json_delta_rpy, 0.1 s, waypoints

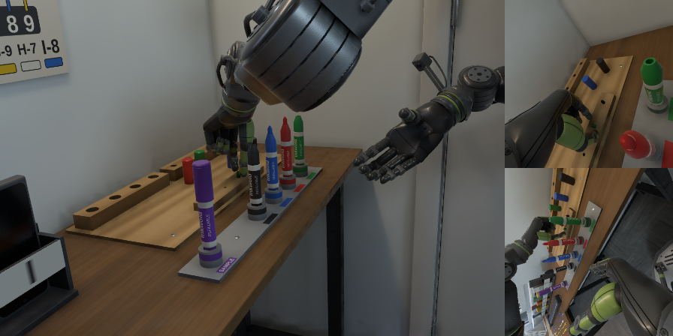R 233 113 842, -6 100 8, 61 10 -79, 96, tips 15 -12 123, 21 106 124, 4 106 125, -13 107 122, -28 104 102. L 469 220 781, 0 0 -100, -95 31 0, 10, tips 15 -29 124, 15 -65 125, 6 -43 74, -10 -40 66, -21 -39 59. Camera -161 775 1045, 70 -65 -30, -70 -71 -6

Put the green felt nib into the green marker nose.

{"right": {"position": {"x": -0.1, "y": -0.1, "z": 0.0}, "rotation": {"roll": -0.2, "pitch": -0.3, "yaw": 0.1}, "thumb": {"thumb_x": -0.1, "thumb_y": 0.0, "thumb_z": 0.0}}, "left": {"position": {"x": -0.1, "y": 1.4, "z": -5.1}, "rotation": {"roll": -0.1, "pitch": -0.4, "yaw": 0.6}, "thumb": {"thumb_x": 0.0, "thumb_y": -0.1, "thumb_z": -0.2}, "index": {"index_x": -0.3, "index_y": -0.6, "index_z": 0.1}, "middle": {"middle_x": -0.3, "middle_y": -0.3, "middle_z": -0.2}, "ring": {"ring_x": -0.1, "ring_y": 0.0, "ring_z": 0.1}, "little": {"little_x": 0.2, "little_y": 0.0, "little_z": -0.1}}}
